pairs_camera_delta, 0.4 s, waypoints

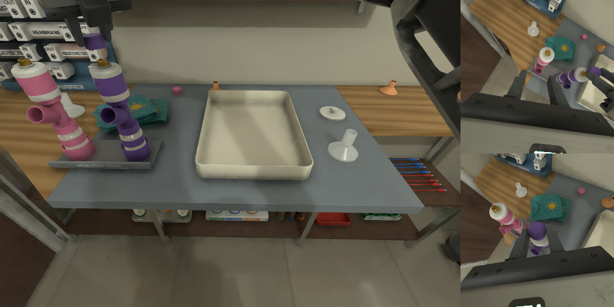R -238 -205 368, -43 18 88, 76 -45 47, 33. L -393 -181 249, -16 22 96, 96 -18 21, 42. Base. Head -15 43. Camera 393, 0 -73 -68

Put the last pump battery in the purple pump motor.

R: position x=+1 y=+17 z=+16 rotation rx=-0.3 ry=+0.0 rz=-0.1 grip=-10 | L: position x=+0 y=+0 z=+0 | base forward=+0 left=+0 turn_left=+0.0
